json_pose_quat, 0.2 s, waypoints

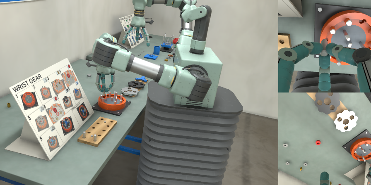R 311 -420 295, 0 0 -100, 0 100 0, 142, tips 0 -82 147, 71 41 147, -71 41 147. L 436 -56 118, -1 0 -100, 34 -94 0, 7, tips 0 11 146, 11 -6 146, -9 -5 146. Base. Camera 262 1250 676, 0 -92 -39, -99 -4 11
{"right": {"position": [0.311, -0.420, 0.295], "rotation": [0.001, 0.000, -1.000, -0.001], "gripper": 0.142, "thumb": [0.000, -0.082, 0.147], "index": [0.071, 0.041, 0.147], "middle": [-0.071, 0.041, 0.147]}, "left": {"position": [0.436, -0.056, 0.118], "rotation": [0.001, -0.985, -0.173, 0.003], "gripper": 0.007, "thumb": [0.000, 0.011, 0.146], "index": [0.011, -0.006, 0.146], "middle": [-0.009, -0.005, 0.146]}, "base": [0.000, 0.000, 0.000]}

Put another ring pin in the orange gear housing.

{"right": {"rotation": [0.001, 0.000, -1.000, -0.002]}, "left": {"position": [0.442, -0.117, 0.111], "rotation": [0.000, -0.987, -0.160, 0.000], "gripper": 0.000, "thumb": [0.000, 0.001, 0.141], "index": [-0.001, 0.002, 0.139], "middle": [0.004, 0.002, 0.138]}}
